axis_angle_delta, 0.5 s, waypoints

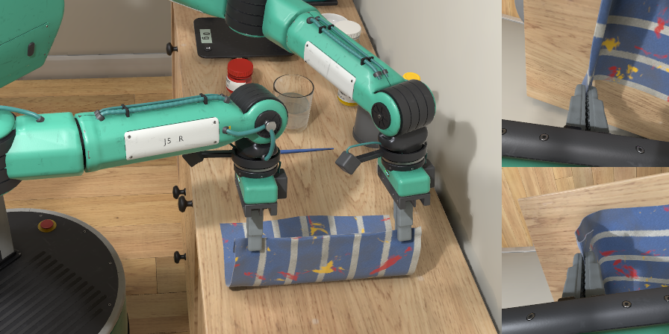R 714 11 909, 18 -17 -97, -70 67 -25, 2. L 876 179 909, 25 -9 -96, -70 67 -24, 2. Camera 1205 -696 1788, -44 62 -65, 79 62 5

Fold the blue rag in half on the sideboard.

right position: 0.6 -0.6 -0.9; rotation: -0.63 -0.77 0.03 0.8; gripper: 0.1
left position: 0.6 -0.6 -0.9; rotation: -0.74 -0.67 -0.04 0.8; gripper: 0.1
